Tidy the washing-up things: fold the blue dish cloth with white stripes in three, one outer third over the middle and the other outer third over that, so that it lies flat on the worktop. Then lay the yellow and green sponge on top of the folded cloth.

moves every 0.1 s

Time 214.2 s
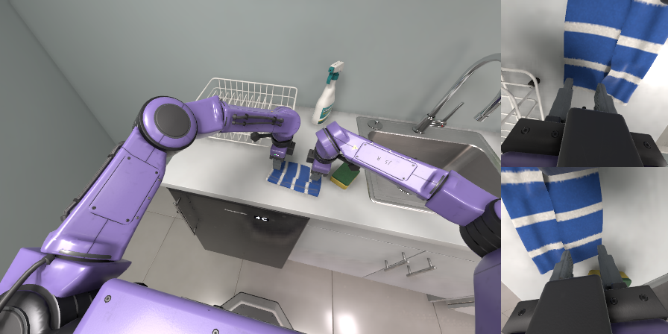C551 R560638358509596525533473591041e605579280 L526643371505599515469515406036e462556318

R505501511 L506499506506500498500
R505502510500501500500 L506500506506500498500
R505501508 L505500506505500498500
R504501508 L504500506504500498500
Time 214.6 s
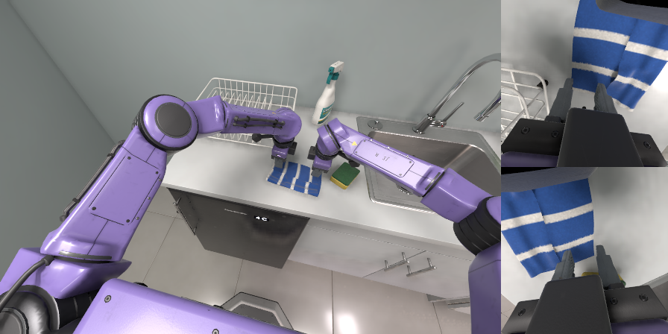C551 R562639362509596525534474590037e604579281 L528643373507597521469522407036e463555317

R503501507 L504499506504500499500
R502502507501501500500 L504499505504500499500
R502502505 L504499503503500499500
R502502505 L503500502502500499500
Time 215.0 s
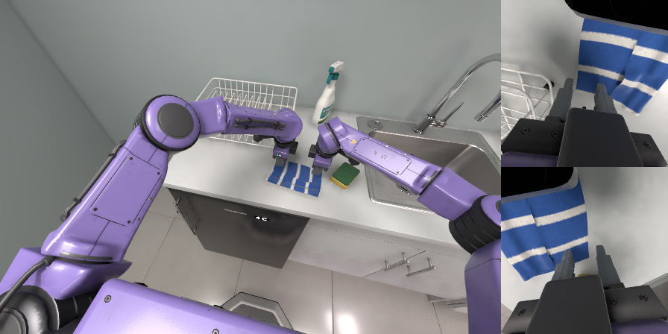C551 R563639364509596525535473590037e602579282 L530642375508596526470527409036e463555317

R501501503500500500500
hold
hold
hold
hold
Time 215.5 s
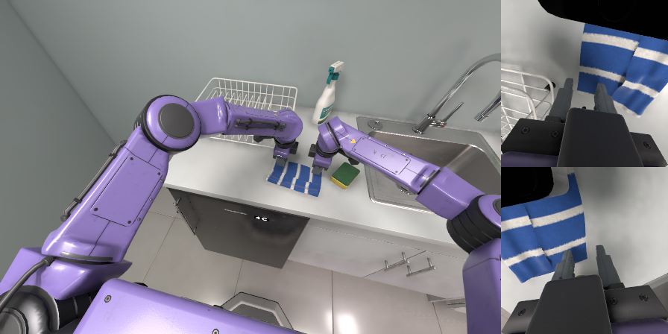C551 R563639365509596525535473590037e602580283 L530643375509596526470528409036e464555317

R499501500
R499502500500501500500 L500501501500499500500
R499504499 L500502502
R500505498500502500500 L501504502500498500500
R501507498500502500500 L501505502500498500500
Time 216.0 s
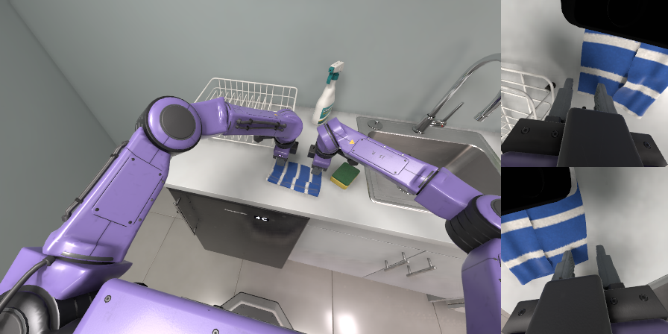C551 R563641365510596525536473589037e602580283 L530643376509596526471528408036e464556317

R501507499500503500500 L501505502500498500500
R500506499 L500504503
R499505499 L500503502501498500500
R499503500500501500500 L500503501
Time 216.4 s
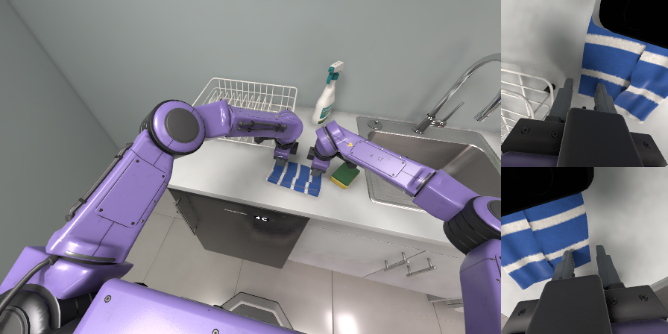C551 R563643365510596525538473588037e602581283 L530645377508596527473528408036e465557317

R500503500 L500503500
L500503500
R501502500
R500502501 L500502500
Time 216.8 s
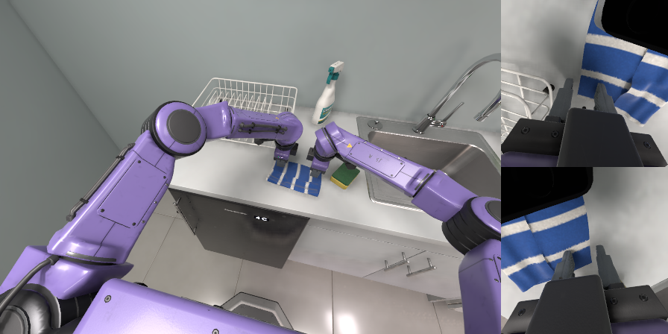C551 R563644365510596525539473588037e601582283 L530646377508596527474528408036e466558317

R500502500 L500501499
R499502500 L500502499
R500503499
L500502500
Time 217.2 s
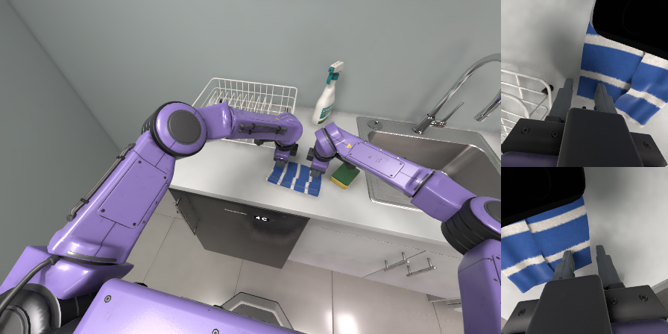C551 R563644365510596525539473588036e601582283 L530646377508596527474528408036e466558317

R500500500 L500499500
R500500500
hold
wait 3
L500501500
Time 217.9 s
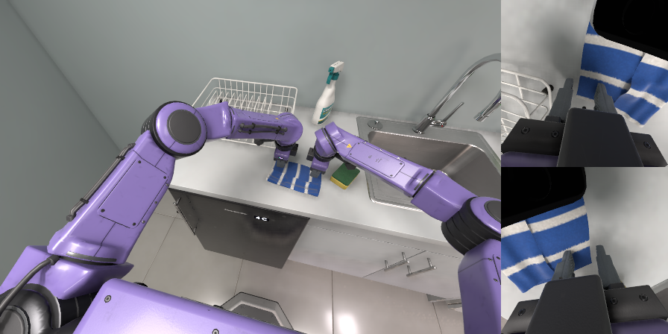C551 R563644365510596525539473588037e601582283 L530646377508596527474528408036e466558317

R500501500
R500502500 L500502501
L500502501
L500503501
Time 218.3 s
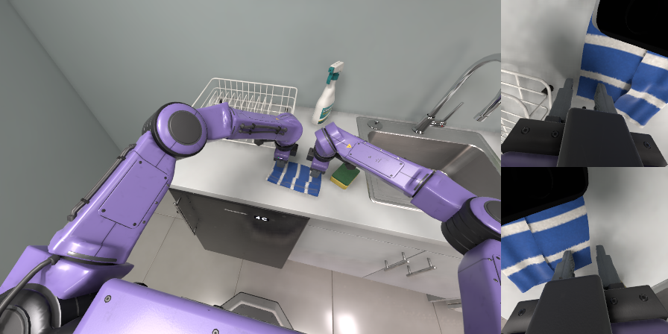C551 R563644365510596525539473588036e601582283 L530647377508596527474528408036e466558317

hold
L500503501499500500500
R500503500500499500500 L500503500
R500503500499499500500 L500503499498500499500
R500503499499499501500 L499503498
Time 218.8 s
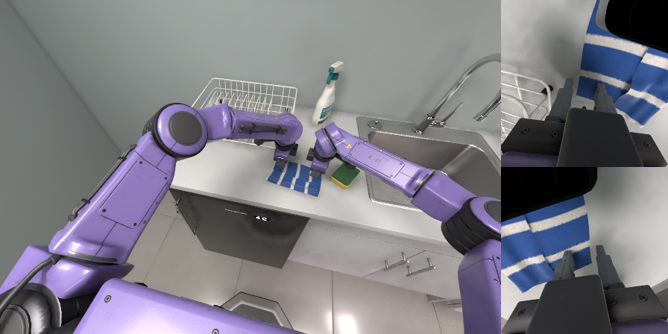C551 R563644365510596525538473588036e601582283 L530647377508596526474527407036e466559318

R500503498498499501500 L499503497498500500500
R499504497497498501500 L499503496497499501500
R499504497496498501500 L499504496496498501500
R499504497495498502500 L498504495495498501500
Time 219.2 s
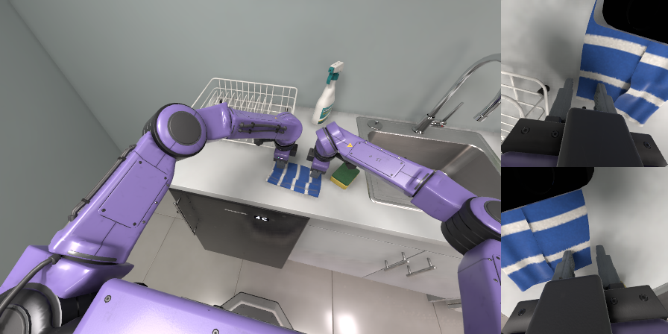C550 R563644364509597522537476590036e601582283 L530647376507597523475524406036e466559318

R499504496495498502500 L498504494495498502500
R499504496494498502500 L497504493494498502500
R498504495493497502500 L498504493493497502500
R498503496492497503500 L498504493492497502500
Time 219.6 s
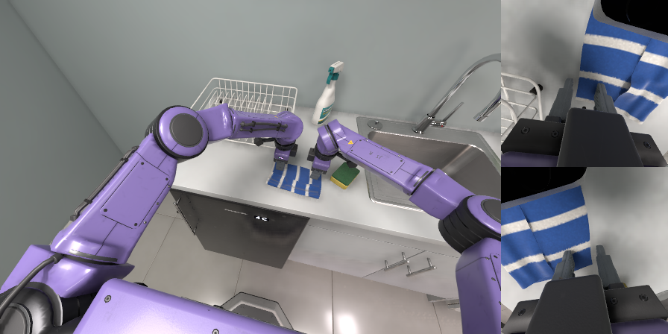C551 R563645363506599515535483592036e600582284 L529647373505598517477517404036e466561318

R498503496492497503500 L498504493492497502500
R499503496493498503500 L498504493492498502500
R499503496493498502500 L498503493493498502500
R499503496493498502500 L498503494493498502500
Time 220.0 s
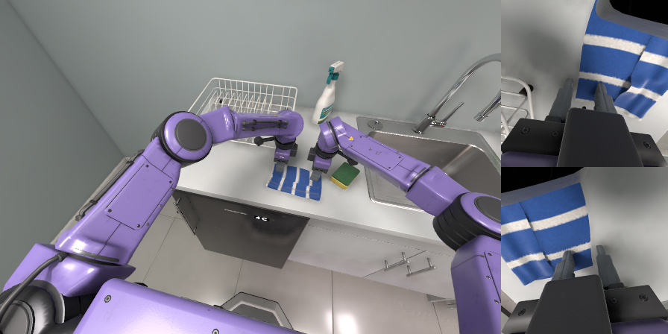C551 R562645362502600508533492594037e598582285 L529648371502600508479509403036e468564318

R498502497494498502500 L498502495494498501500
R499502497495498502500 L498502496495498501500
R499502498496499501500 L499502496496499501500
R499501498497499501500 L499502497497499501500
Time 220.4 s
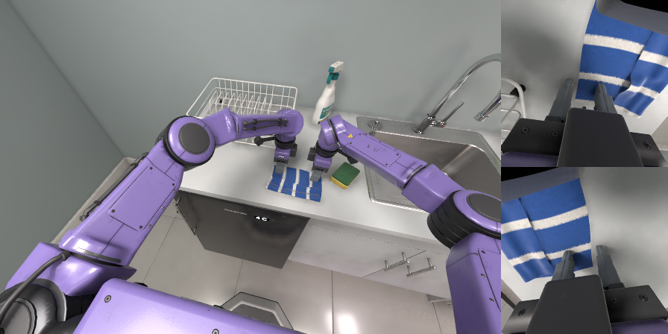C551 R562646361500600500531500595037e596582286 L528648369500600501481501402036e469566317

hold
R500502499 L500502500499500500500
R500502500
hold
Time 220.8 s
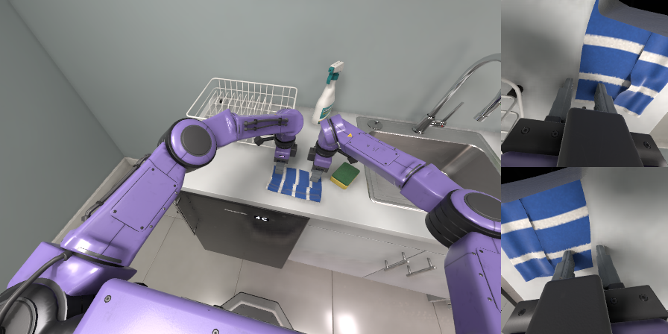C551 R562646361499600498531502595037e595582287 L528648369500600499481499402036e469567317

L500502500
hold
L500503500
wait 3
R500503500
hold
hold
R500503500499500500496 L500502499500500500497
R500503499 L500503498499500500507
